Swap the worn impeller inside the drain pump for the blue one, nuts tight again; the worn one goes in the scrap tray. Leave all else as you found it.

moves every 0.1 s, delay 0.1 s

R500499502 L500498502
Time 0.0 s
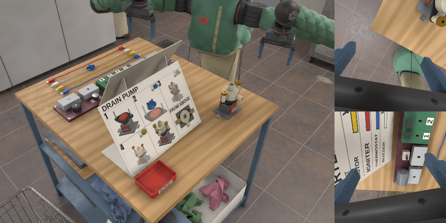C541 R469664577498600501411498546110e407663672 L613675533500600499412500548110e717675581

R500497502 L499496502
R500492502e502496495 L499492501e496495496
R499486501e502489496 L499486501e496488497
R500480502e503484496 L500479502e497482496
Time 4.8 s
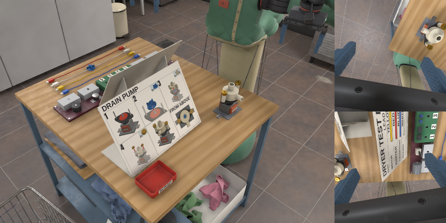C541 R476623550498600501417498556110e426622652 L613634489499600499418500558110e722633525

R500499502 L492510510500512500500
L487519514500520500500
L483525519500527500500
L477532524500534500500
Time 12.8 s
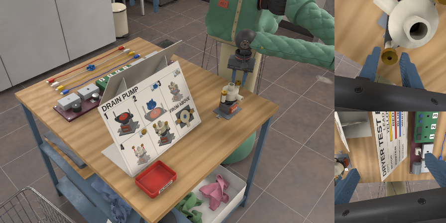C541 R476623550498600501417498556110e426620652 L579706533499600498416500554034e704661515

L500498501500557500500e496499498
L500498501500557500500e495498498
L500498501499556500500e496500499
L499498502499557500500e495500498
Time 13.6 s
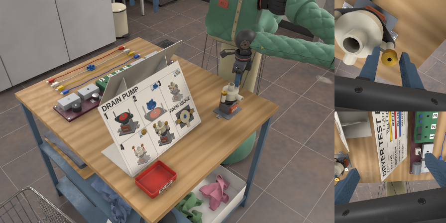C541 R476623550498600501417498556110e426620652 L579705535498600501561500579034e704659515

L500498501499558500500
L499497502500558500500
L500499502500557500500
L500498502500557500500e496500499
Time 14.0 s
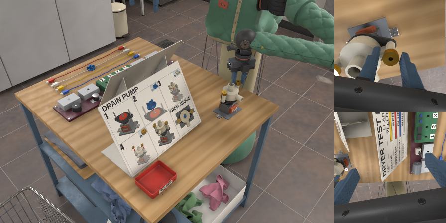C541 R476623550498600501417498556110e426621652 L579705536499600501599501517034e704659515

L500498502500558500500e497497498
L500498502500558500500e496498498
L500499501500558500500e496502498
L499497500500557500500e496500498
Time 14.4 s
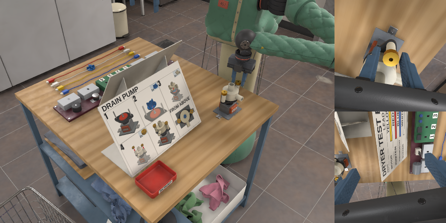C541 R476623550498600501417498556110e426621652 L580706536501600502579501439034e704658515

L500499501500553500485e496500498
L500498502500534500500
L500498502500514500500
L499498503500503501500
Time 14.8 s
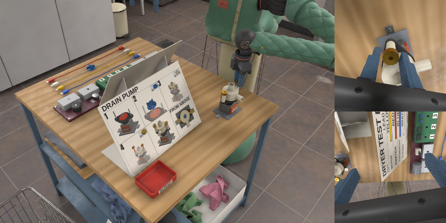C541 R476623550498600501417498556110e426621652 L581705535502600501519501402025e704657515

hold
L499498503500500500492
hold
hold
hold
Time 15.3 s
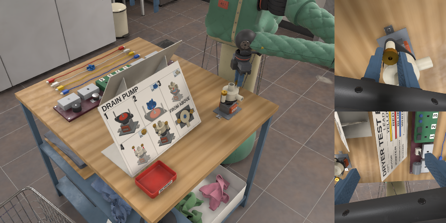C541 R476623550498600501417498556110e426621652 L581705535501600501517501401025e704657515

L499498503500476500500
L499498502500453500500
L499498502500443500500
L499498502500442500500e497502499
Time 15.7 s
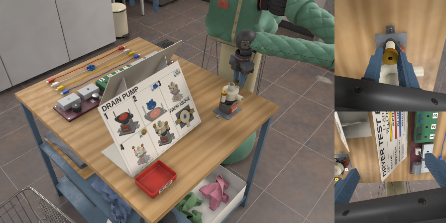C541 R476623550498600501417498556110e426621652 L581705535501600502556501417025e704658515

L499498502500442500500e496501499
L499498502500443500500e496502499
L499498502500442500500e496504498
L499498502500442500500e495503498
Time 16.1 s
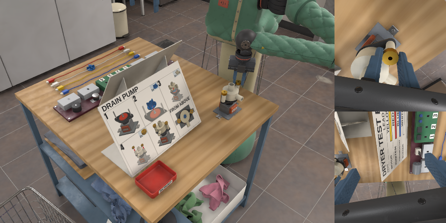C541 R476623550498600501417498556110e426620653 L580705535499600502600501496025e704658515

L499498502500442500500e495503498
L499497502500442500500
L499498502500442500500
L499498502500441500500
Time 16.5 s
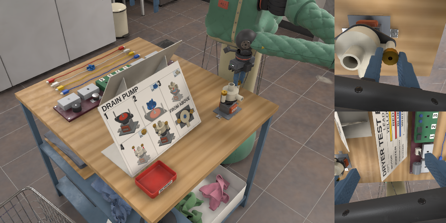C541 R476623550498600501417498556110e426621652 L579705535498600501570501572025e704659515

L499498502500442500500
L499498502500442500500e495501498
L499498502500441500500e495500498
L499497502500442500500e495502498
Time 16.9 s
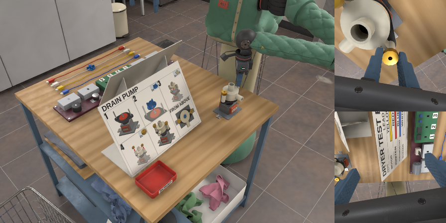C541 R476623550498600501417498556110e426621652 L579705534499600499494501600025e704659515

L499497502500442500500e495504498
L499497502500442500500e496504498
L499497502500441500500e496504498
L499497502500442500500e496503498
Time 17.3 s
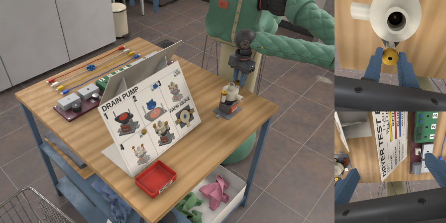C541 R476623550498600501417498556110e426621652 L579705533500600498422501562025e703660515

L499497502500442500500e496504499
L499497502500443500500e496503499
L499497502500443500500e496504499
L499497502500443500500e496504498
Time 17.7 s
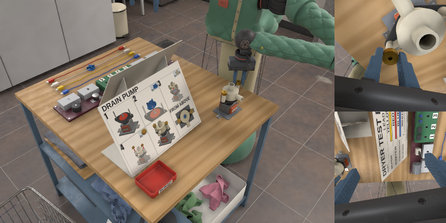C541 R476623550498600501417498556110e426620653 L580705533501600499400501494025e703661515

L499497502500442500500e497503498
L499498502500447500515e497504499
L499498502500465500509e496503499
L499498502500489500500
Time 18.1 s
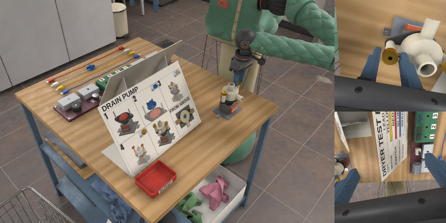C541 R476623550498600501417498556110e426620652 L581705534502600500434501425040e703661515

L500499501500520500500
L500498500500544500500
L500498501500555500500
L500498502500557500500e496499498
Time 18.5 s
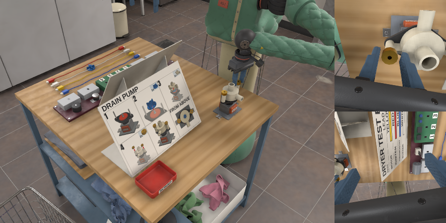C541 R476623550498600501417498556110e426620652 L580705533501600499411501454034e703662515

L500498502500557500500e497498498
L500498501499558500500e497499498
L500498501500557500500e497501498
L500498502500557500500e497501499
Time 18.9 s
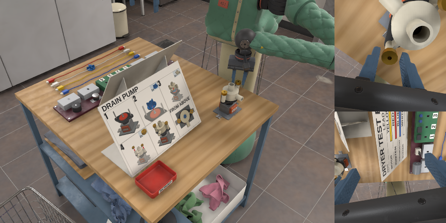C541 R476623550498600501417498556110e426620652 L579705533500600498406501535034e703660515

L500499502500557500500e497500499
L500499502500558500500e497499498
L499499502500557500500
L499498502500556500500
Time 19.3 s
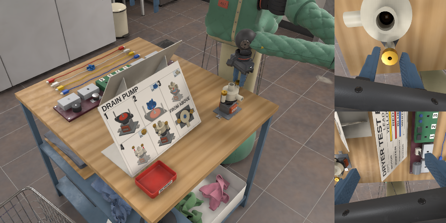C541 R476623550498600501417498556110e426621652 L579705534499600499473500596034e703660515

L499498502500557500500
L500499502500557500500e497499499
L500498501500558500500e497499499
L500498501500558500500e497499498
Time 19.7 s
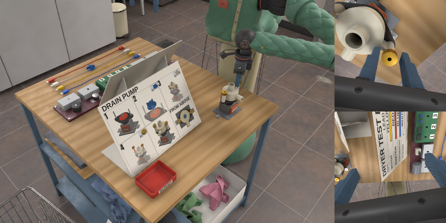C541 R476623550498600501417498556110e426621652 L578705535499600501544500590034e703660515

L500499502500558500500e497501498
L500498501499557500500e497501498
L500498501499556500500e497500499
L500500502500557500500e497502499
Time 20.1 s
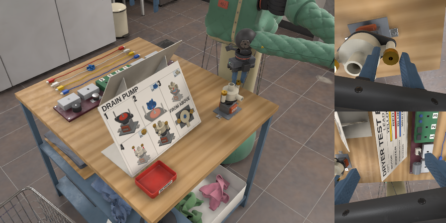C541 R476623550498600501417498556110e426621652 L579705535499600501596500527034e704658515

L499498502500557500500e497500498
L500499502500556500500e496501498
L500498501500556500500e496500498
L499498501500557500500
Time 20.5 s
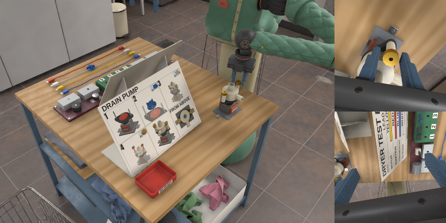C541 R476623550498600501417498556110e426621652 L580705536501600502585500447034e704658515

L499498501500557500500
L500498501500554500485
L500498502500534500500
L500498502500515500500
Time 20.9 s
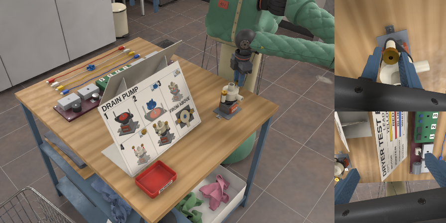C541 R476623550498600501417498556110e426621652 L581705535502600501520500402025e703658515

hold
hold
L500498502500500500492
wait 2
L500498503500476500500e497500499
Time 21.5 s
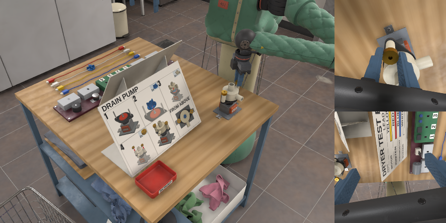C541 R476623550498600501417498556110e426621652 L581705535502600501516500401025e703658515

L500498503500453500500e497500499
L500498503500442500500e497502499
L500498503500442500500e497503498
L500498503500442500500
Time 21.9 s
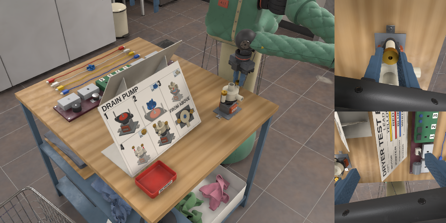C541 R476623550498600501417498556110e426620653 L580705535501600501564500423025e704658515

L499498503500442500500
L499498503500441500500
L499498503500441500500
L499498503500443500500e496502499
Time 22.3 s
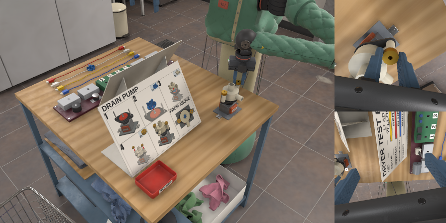C541 R476623550498600501417498556110e426621652 L580705535500600502600500497025e704659515

L499498503500442500500e496501499
L499498503500442500500e496501498
L499498503500443500500e496503498
L499498503500443500500e497504498
